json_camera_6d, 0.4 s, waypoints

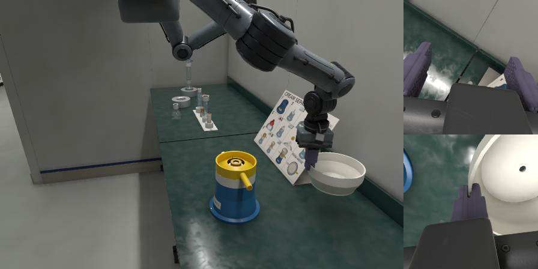R 340 97 891, 2 91 41, 100 1 -6, 2. L 317 -478 1398, 56 53 64, 58 31 -76, 94. Base. Camera 642, -2 -91 -41
{"right": {"position": [0.340, 0.097, 0.891], "rotation": [0.056, -0.411, 0.910, 0.998, 0.006, -0.058], "gripper": 0.002}, "left": {"position": [0.317, -0.478, 1.398], "rotation": [0.598, -0.791, 0.132, 0.577, 0.310, -0.755], "gripper": 0.094}, "base": [0.000, 0.000, 0.000]}

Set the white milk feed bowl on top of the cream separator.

{"right": {"position": [0.271, 0.010, 0.861], "rotation": [0.055, -0.412, 0.910, 0.998, 0.007, -0.058], "gripper": 0.000}, "left": {"position": [0.318, -0.478, 1.398], "rotation": [0.598, -0.791, 0.132, 0.578, 0.311, -0.755], "gripper": 0.094}, "base": [0.000, 0.000, 0.000]}
